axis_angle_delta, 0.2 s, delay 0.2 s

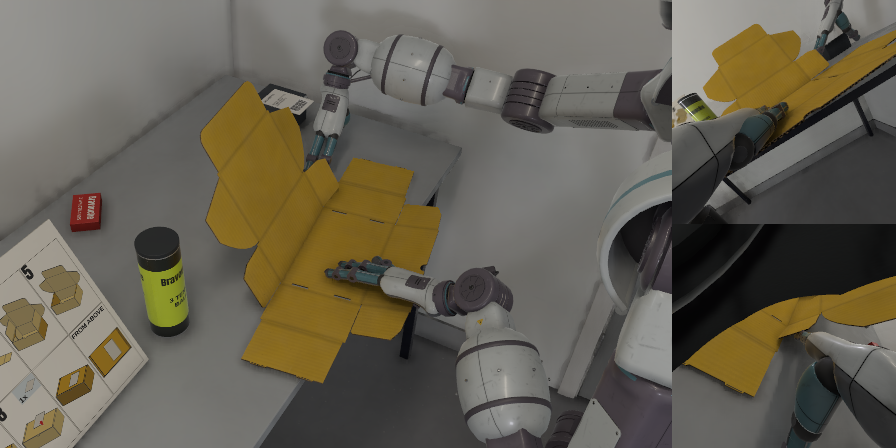R 810 -338 814, 1 -8 -100, -11 99 -8, 119, tips -2 -32 139, 37 178 120, 6 190 126. L 514 -6 743, 36 -1 -93, -93 -2 -36, 35, tips 74 -128 91, 37 -177 119, 6 -190 125. Base. Camera 172 929 1810, 33 -68 -65, -88 -47 4

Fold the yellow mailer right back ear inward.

right position: -3.0 -0.8 -0.3; rotation: -0.17 0.98 -0.06 0.6; thumb: 0.0 -0.2 -0.2; index: 0.0 -0.1 0.0; middle: 0.0 -0.1 0.0
left position: 0.0 0.2 -1.2; rotation: -0.08 0.99 0.09 4.9; gripper: 2.2; thumb: 0.1 0.1 0.1; index: -0.1 0.1 0.2; middle: -0.2 1.9 1.7
base: 0.0 0.0 0.0
